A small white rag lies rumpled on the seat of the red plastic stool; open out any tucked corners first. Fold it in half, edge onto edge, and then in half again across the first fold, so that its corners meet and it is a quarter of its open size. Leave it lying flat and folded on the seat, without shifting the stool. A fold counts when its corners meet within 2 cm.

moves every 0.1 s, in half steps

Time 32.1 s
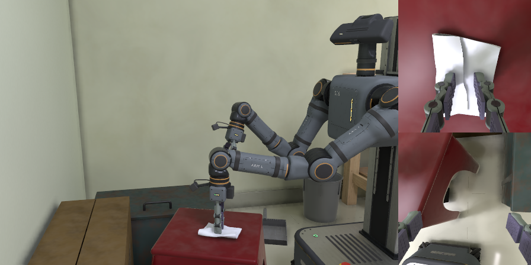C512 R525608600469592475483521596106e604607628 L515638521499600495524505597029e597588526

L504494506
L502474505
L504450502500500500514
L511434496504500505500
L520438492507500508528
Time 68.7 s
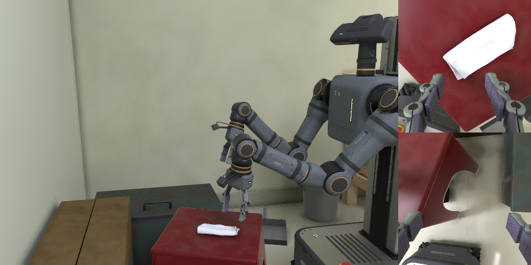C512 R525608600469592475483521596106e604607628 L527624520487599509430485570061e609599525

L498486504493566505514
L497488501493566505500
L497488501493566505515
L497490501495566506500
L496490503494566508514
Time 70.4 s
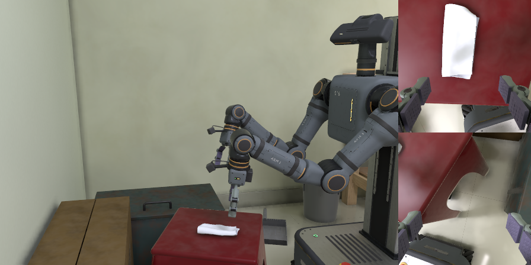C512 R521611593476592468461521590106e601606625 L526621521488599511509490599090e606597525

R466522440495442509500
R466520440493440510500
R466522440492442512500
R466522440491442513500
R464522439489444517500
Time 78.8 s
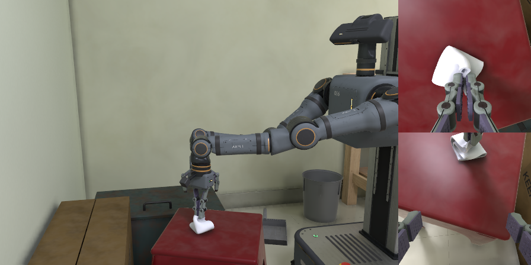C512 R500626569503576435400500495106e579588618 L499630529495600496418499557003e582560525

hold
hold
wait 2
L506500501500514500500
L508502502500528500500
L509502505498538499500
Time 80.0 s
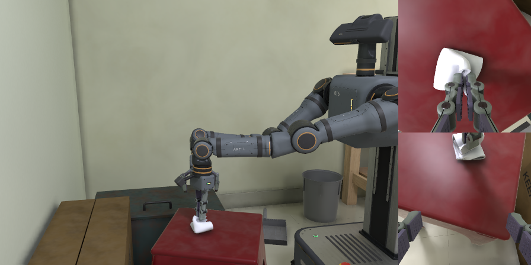C512 R500626569503576435400500495106e579588618 L500632530495600496445501584003e583564525

L506510501
L504502500500508500500
hold
hold
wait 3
L505498503499500502510
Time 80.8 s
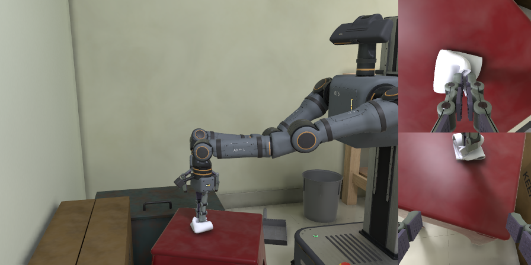C512 R500626569503576435400500495106e579588618 L500633530496600496449501586003e583563525

L504500505499500502517
L504502506
L502494505499500502515
L502470505
L504446505502500501521
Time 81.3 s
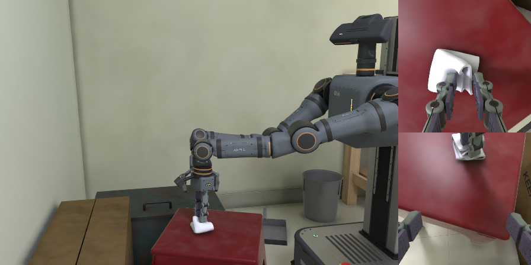C512 R500626569503576435400500495106e579588618 L500632531495600496449501586023e584564526

L513440500507500499500
L524454497513502497536
L529468492515502497500
L529476492516500495533
L530478490516500495500
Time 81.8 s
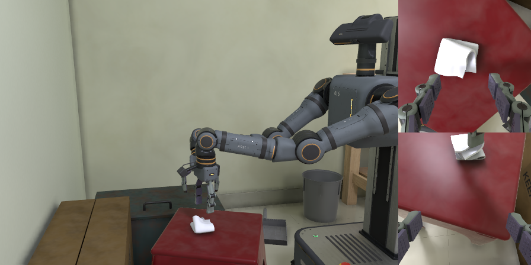C512 R500626569503576435400500495106e579588618 L503622530496600504450494586069e587573526

L529480492516500495500
L521486495
L511492496
hold
hold
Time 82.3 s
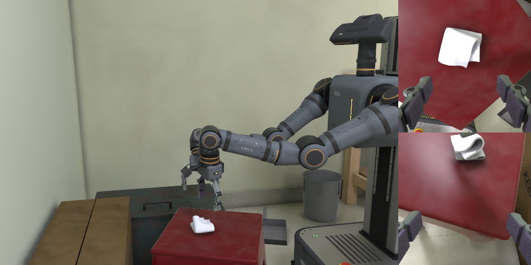C512 R500626569503576435400500495106e579588618 L507620529498599511450489586085e589576524

hold
hold
hold
L504496500
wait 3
L493504496497502501478
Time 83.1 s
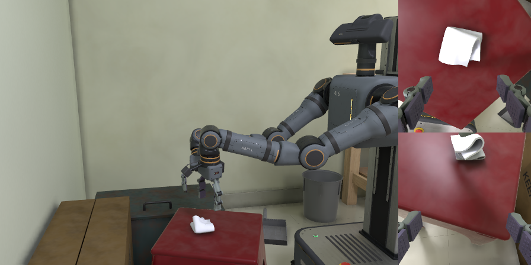C512 R500626569503576435400500495106e579588618 L507620529498599511450489586085e589576524

L483508494495504502460
L478512491492504503460
L478512491492504503460
L479514489492504503460
L479514489491504504460
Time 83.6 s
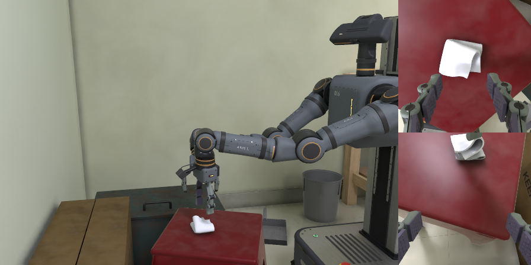C512 R500626569503576435400500495106e579588618 L503623528498600506452493588054e585570523

L476518490490504506460
L476522494492504507460
L482528500494504508500
L489530504497502510500
L492532507499500511500
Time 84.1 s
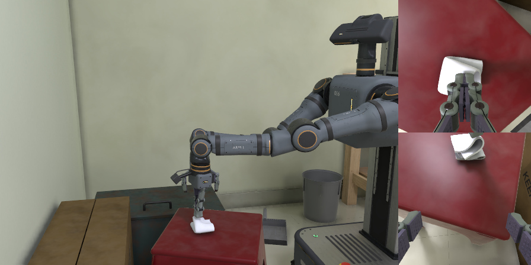C512 R500626569503576435400500495106e579588617 L498628526494600501455497589000e583562523

L492532507499500511500
L495530506497500510500
L495526504497500510500
L499518502
hold
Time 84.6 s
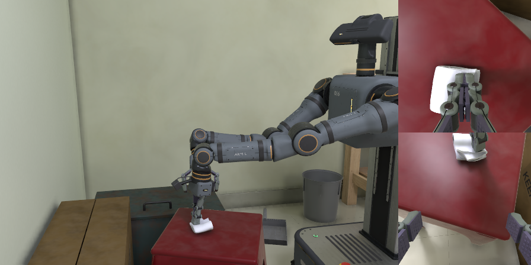C512 R500626569503576435400500495106e579588618 L495635528487599499455495589000e584565524

hold
hold
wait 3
L507498499
hold
hold
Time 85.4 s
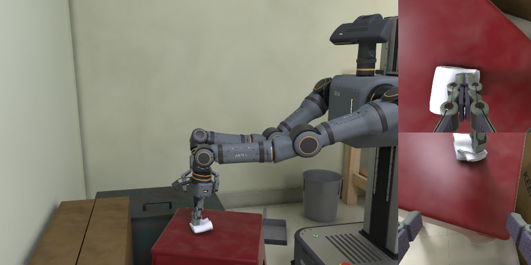C512 R500626569503576435400500495106e579588617 L496636528486599499455494589000e584566524

hold
L504470500
L507444499502500501521
L515432501504500497500
L526440502507500495540
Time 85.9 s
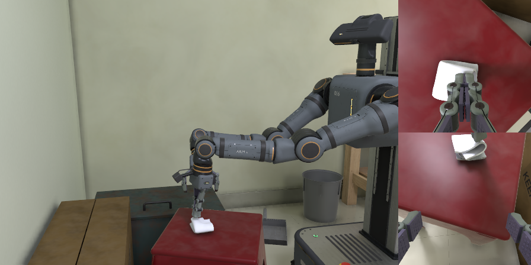C512 R500626569503576435400500495106e579588617 L497627528487599501455493589001e586571524

L532456503509500491540
L537468503510502489540
L537478503510502489540
L537482503510502489540
L535482502510500489540
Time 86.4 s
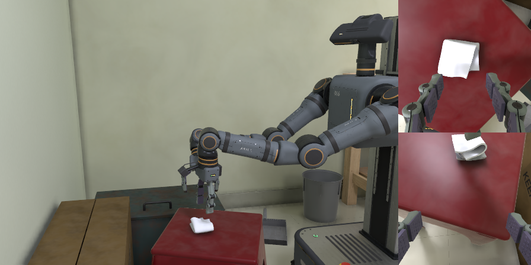C512 R500626569503576435400500495106e579588618 L504621529493599508455490589066e588576524

L535484502510502489500
L524488501506502492500
hold
hold
L503498499
hold
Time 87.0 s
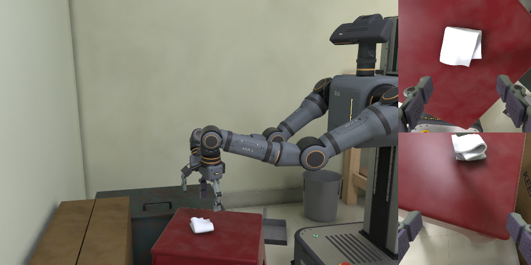C512 R500626569503576435400500495106e579588617 L508620529498599512456489589085e589577524

L502498501500496500494
L500504504500486500500
L497510510498474499488
L496516512497464501500
L495518513497460501493
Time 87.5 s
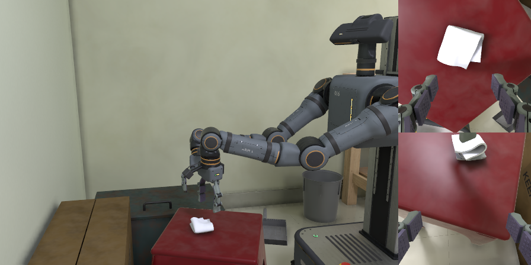C512 R500626569503576435400500495106e579588618 L507622530496599510442490581071e589577525

L495516513498460504500
L497516514498462504492
L497516514498462504500
L496520512499460502493
L496526512501462503500
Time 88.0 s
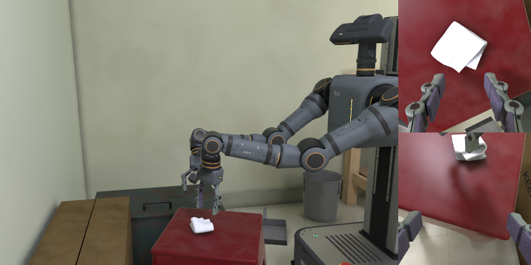C512 R500626569503576435400500495106e579588617 L506626533492599507420489559054e591579528

L496534512501464503500
L497538510500476504500
L499540506499486502500
L502540501
L503538499500498500494
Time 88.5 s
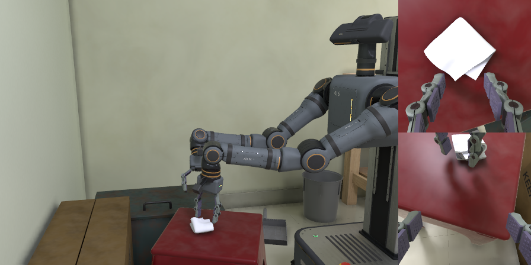C512 R500626569503576435400500495106e579588617 L505636535490599505412489547054e592581529

L504524497
L505512498501500503489
L505500498
L506498496500502500494
L505498498
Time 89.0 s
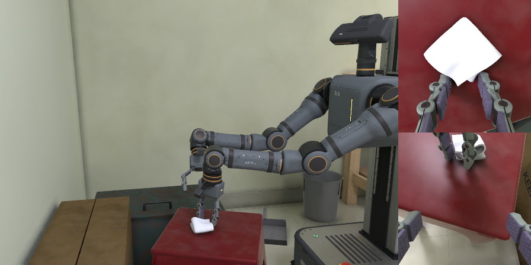C512 R500626569503576435400500495106e579588618 L506638534489599506413488547036e593582528

L506498496500500500494
hold
L506498496500500500494
hold
L506500496500500500494
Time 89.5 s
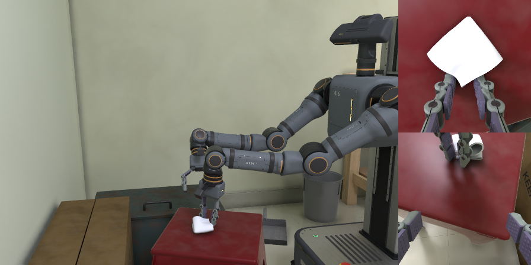C512 R500626569503576435400500495106e579588617 L506638534490599506413488547024e594583528

L508498497
hold
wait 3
L503498499
L503498499500500500508
L502498501
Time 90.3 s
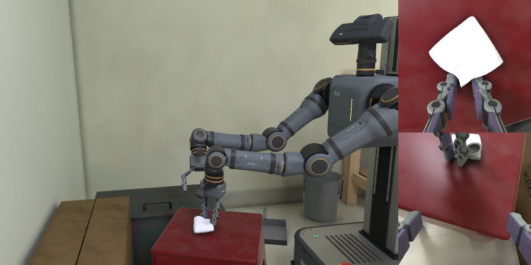C512 R500626569503576435400500495106e579588617 L507638534489599506413488547020e595584528

L501498503500500500516
L501496503
L503484504
L504460502
L503440499500504500508
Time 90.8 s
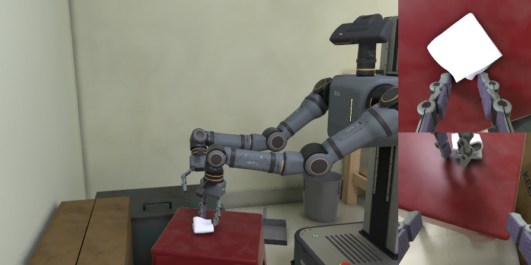C512 R500626569503576435400500495106e579588617 L507637534490599506413488547036e595584529

L503430495501512498500
L502436487502522496516
L502450483502530496500
L503464481503534495522
L505474482503536495500
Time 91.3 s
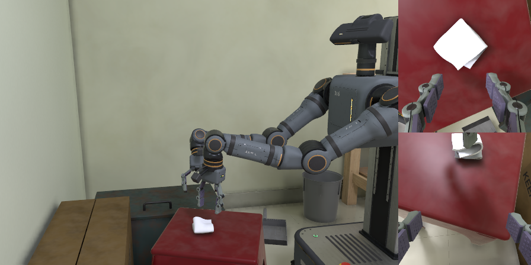C512 R500626569503576435400500495106e579588617 L507624532492599508420489559059e592581527

L505476482503536495522
L505478482504536497500
L503482486504530497500
L503488490
L502494496
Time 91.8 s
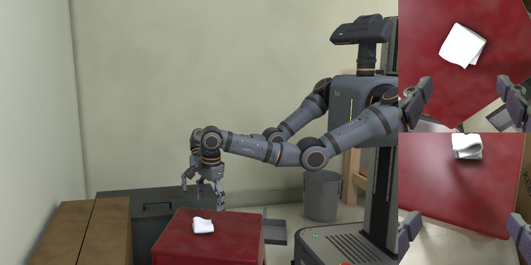C512 R500626569503576435400500495106e579588618 L508620528497599512437489577085e589577523

hold
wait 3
L500498500
hold
hold
hold
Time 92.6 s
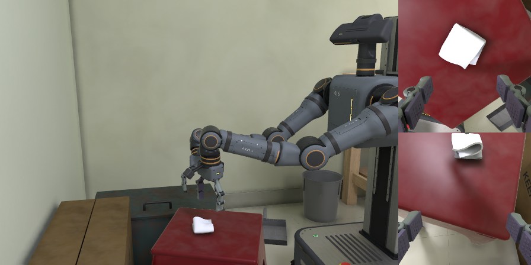C512 R500626569503576435400500495106e579588618 L507620528498599512438490578085e589577523

R504500493499516484478 L493500496496512503483
R506500483497532467460 L486504493494522504466
R507502477493542456460 L479508492491530504500
R508502475494546454460 L480508490490532506460
R508502475494546454460 L482508491490532506468
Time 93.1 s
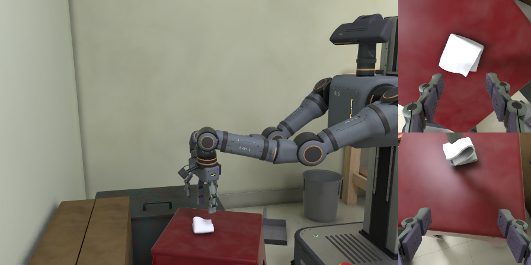C512 R501627566505574433403519513087e578587616 L505621527498600508449492586058e587573523

R508500475494546454460 L482506491490532506465
R507500477494544454460 L482508491491532504500
R507502477494544454462 L479506492491532504477
R508502475494546454500 L480508490491530504500
R508502475494546454500 L480506490491530504500
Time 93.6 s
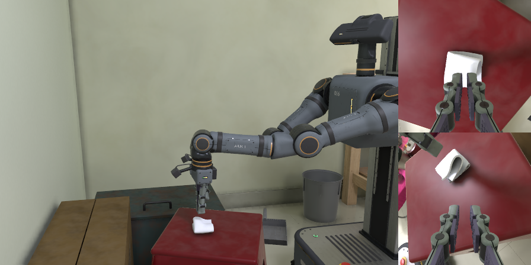C512 R502628560506568427429554545013e579588615 L499624525495600501474497597000e584565522

R508500475492546453500 L488502492494520504500
R506500474492544453500
R507502477494546454500
R507502477494546454500
R507502477494546454500
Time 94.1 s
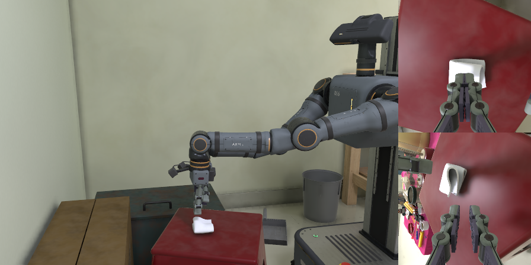C512 R503629554502563422472575560013e582591614 L497624524494600499483500599000e582561522

R506502474493542456500
R506508471493528470500
R505518469492514485500
R506524467493504496500
R504526466493502501500
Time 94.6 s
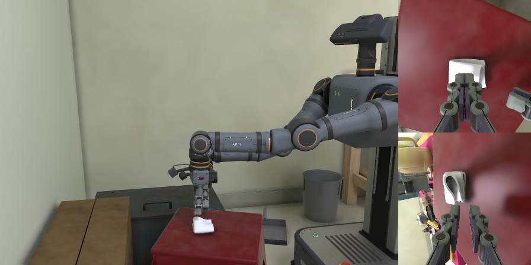C512 R504632548500558419501581558013e584592611 L497624524494600499483500599000e582561522

R504524466492500503500
R504524471493500501500
R504516479
R503506490
hold
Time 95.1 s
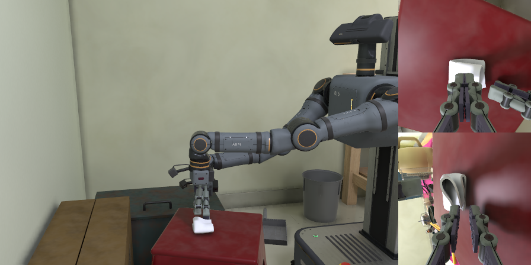C512 R504637542500555416500584555013e582590609 L497624524494600499483500599000e582561522

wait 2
L504498500
R503498495
R502500487
R502500479
R501500476
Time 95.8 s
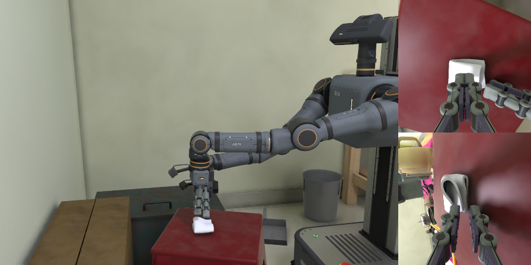C512 R504637539500555416500584555013e582589608 L497624524494600499483500599000e582560522

R500498478499500502496
R500498487
R502498492500500500494
hold
R504496497500500500495
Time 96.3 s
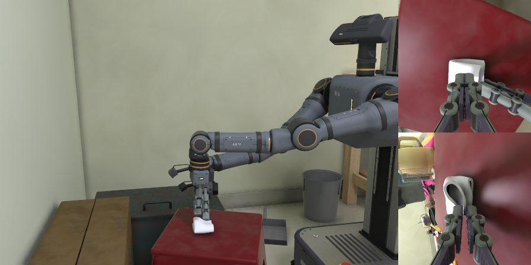C512 R504637537500555416500584555003e581587606 L497624524494600499483500599000e582560522

hold
hold
R503498499
hold
hold
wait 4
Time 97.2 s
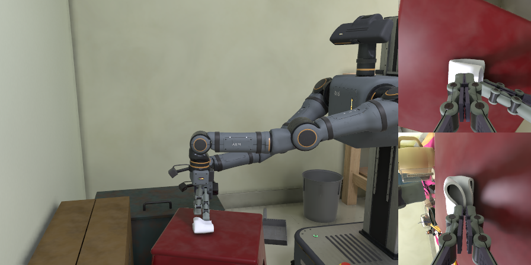C512 R504637536500555416500584555002e581587606 L497624524494600499483500599000e582561522

hold
R504496502
hold
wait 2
L506512505499500502500
L506528510
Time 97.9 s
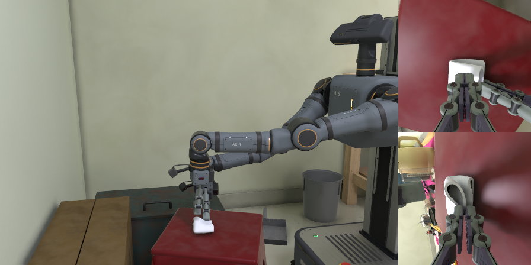C512 R504637536500555416500584555002e581587606 L497625524494600499483500599000e582561522

L507538513498500504500
L503532508500500504500
L503528504499500506500
L500524500
L503518499500500504500
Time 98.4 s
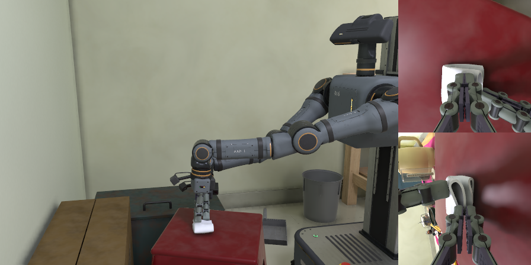C512 R504637536500555416500584555002e581587606 L497633526491600498483500599000e583563523

hold
hold
hold
hold
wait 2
L506496501
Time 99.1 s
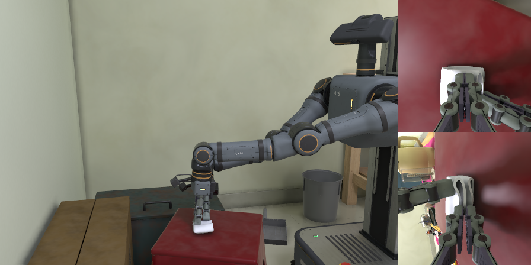C512 R504637536500555416500584555002e581587606 L497634526490599499483500599000e583565523

hold
hold
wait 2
R506498501
R508498502 L503498499499500502500
R511498501 L502498501
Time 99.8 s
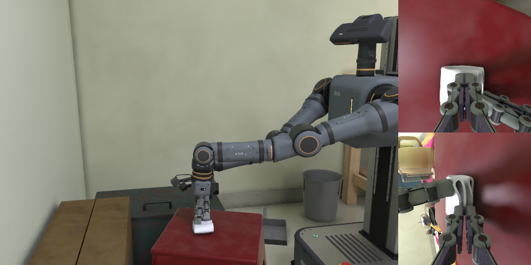C512 R505637537499555416500584555002e582588606 L497634526490599498483500599000e584566523

R511496501 L500498500
R511496501 L500496500499500502500
R510496503 L500496500
R508498502
R508498502 L502498501501500503500
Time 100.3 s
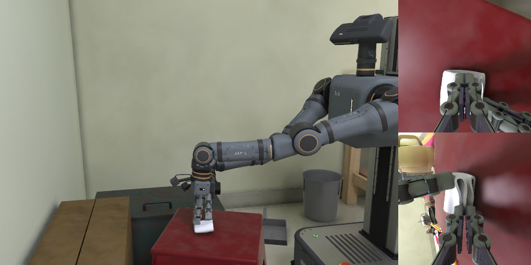C512 R506637537500555416500584555002e584590606 L496634526489599498483500599000e583565523

R509498500
R509498500 L501498498
R509498500 L501498498499500502500
hold
hold
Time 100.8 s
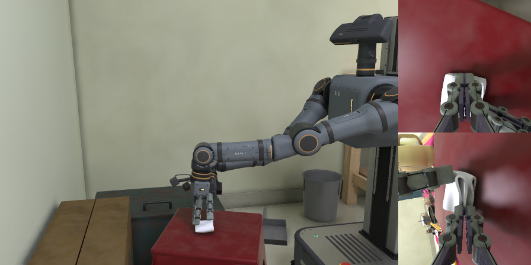C512 R508637537499555416500584555002e586592606 L496634526488599498483500599000e584565523

R504498502
hold
hold
hold
R504496500 L506498501
L506500501
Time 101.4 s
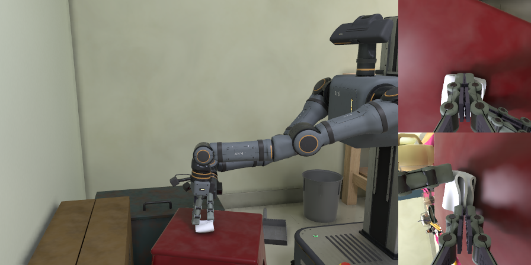C512 R508637537500555416500584555002e586592606 L496634526487599498483500599000e584565523

R507498499 L506502501
R507498499 L504502500
R509498500 L504502502
hold
R507498499 L506502501
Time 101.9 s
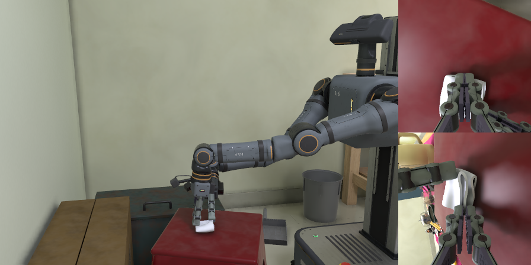C512 R509637537500555416500584555002e587594606 L496635526487599498483500599000e584565523

R507498499
L506502501499500502500
L504502500
L504502500
L504502500
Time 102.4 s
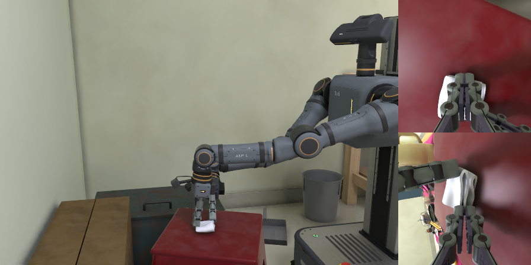C512 R510637537500555416500584555002e588594606 L496636526487599498483500599000e584567524

hold
hold
hold
L504478500
L504458500
L509442500
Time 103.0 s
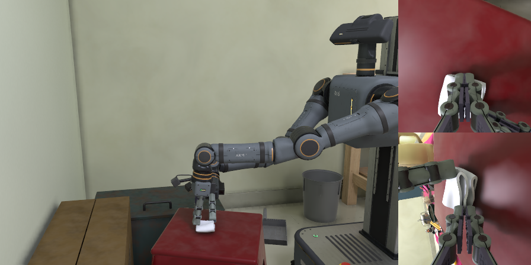C512 R510637537500555416500584555002e588594606 L496634526487599498483500599000e585569524

L516440499
L531448496
L543456495
L538472495500500500500
hold
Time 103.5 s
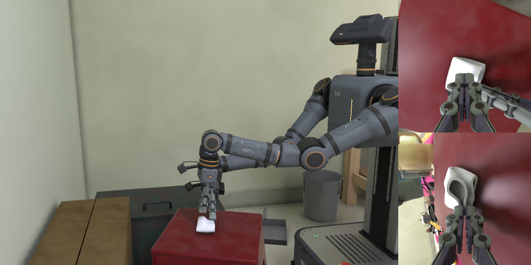C512 R510637537500554416500584554002e588594606 L502623525486599498483500599000e591579527

hold
hold
hold
hold
hold
L500498500
